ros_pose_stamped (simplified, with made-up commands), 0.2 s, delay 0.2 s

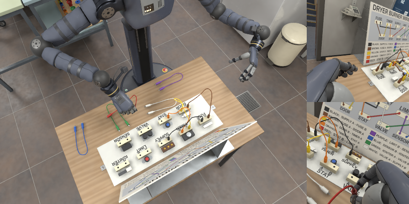R 446 -311 122, 3 28 -96, 100 6 5, 0, tips 14 36 124, 16 59 126, 6 44 68, -10 41 60, -22 40 55. L 539 236 140, -15 -79 -59, -96 25 -9, 96, tips 15 12 123, 21 -106 124, 4 -106 125, -13 -107 122, -28 -104 102. Camera 941 -442 1131, -42 20 -89, 51 86 -4
right_pose: {position: {x: 0.4465, y: -0.3108, z: 0.1218}, orientation: {x: -0.676, y: -0.723, z: -0.112, w: 0.085}}
right_gripper: {position: 0.0001}
right_thumb: {thumb_x: 0.0138, thumb_y: 0.0362, thumb_z: 0.1243}
right_index: {index_x: 0.0156, index_y: 0.0591, index_z: 0.1256}
right_middle: {middle_x: 0.0064, middle_y: 0.0436, middle_z: 0.0678}
right_ring: {ring_x: -0.0099, ring_y: 0.0411, ring_z: 0.0601}
right_little: {little_x: -0.0215, little_y: 0.0405, little_z: 0.0548}
left_pose: {position: {x: 0.5386, y: 0.2357, z: 0.1395}, orientation: {x: 0.529, y: -0.718, z: 0.307, w: 0.333}}
left_gripper: {position: 0.0960}
left_thumb: {thumb_x: 0.0150, thumb_y: 0.0120, thumb_z: 0.1231}
left_index: {index_x: 0.0211, index_y: -0.1057, index_z: 0.1242}
left_middle: {middle_x: 0.0040, middle_y: -0.1062, middle_z: 0.1253}
left_ring: {ring_x: -0.0125, ring_y: -0.1069, ring_z: 0.1215}
left_little: {little_x: -0.0281, little_y: -0.1044, little_z: 0.1022}

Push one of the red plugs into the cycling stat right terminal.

right_pose: {position: {x: 0.4787, y: -0.2659, z: 0.1138}, orientation: {x: -0.699, y: -0.673, z: -0.164, w: 0.179}}
right_gripper: {position: 0.0003}
right_thumb: {thumb_x: 0.0154, thumb_y: 0.0413, thumb_z: 0.1228}
right_index: {index_x: 0.0160, index_y: 0.0550, index_z: 0.1244}
right_middle: {middle_x: 0.0063, middle_y: 0.0435, middle_z: 0.0675}
right_ring: {ring_x: -0.0100, ring_y: 0.0413, ring_z: 0.0599}
right_little: {little_x: -0.0213, little_y: 0.0405, little_z: 0.0550}
left_pose: {position: {x: 0.5387, y: 0.2356, z: 0.1396}, orientation: {x: 0.529, y: -0.718, z: 0.307, w: 0.333}}
